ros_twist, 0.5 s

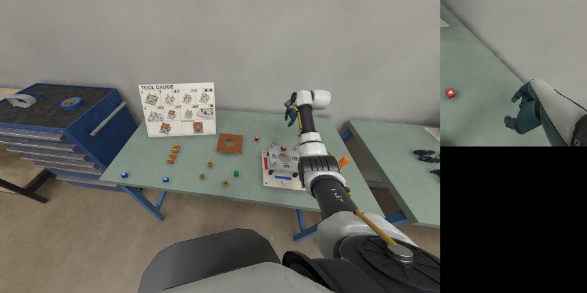R 616 -521 986, 0 0 -100, 98 -18 0, 20, tips 15 22 125, 15 72 126, 6 43 74, -10 40 66, -22 39 60. Base. Head -12 48. Camera 78 -31 1502, 64 -13 -75, -21 -98 -1

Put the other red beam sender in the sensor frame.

twist: {linear: {x: -0.003, y: 0.004, z: 0.003}, angular: {x: -0.01, y: 0.00, z: 0.00}}
gripper: {position: 0.020}
thumb: {thumb_x: 0.000, thumb_y: 0.000, thumb_z: 0.000}
index: {index_x: 0.000, index_y: 0.000, index_z: 0.000}
middle: {middle_x: 0.000, middle_y: 0.000, middle_z: 0.000}
ring: {ring_x: 0.000, ring_y: 0.000, ring_z: 0.000}
little: {little_x: 0.000, little_y: 0.000, little_z: 0.000}
cmd_vel: {linear: {x: 0.000, y: 0.001}, angular: {z: 0.001}}
head: {pan: 0.00, tilt: 0.00}
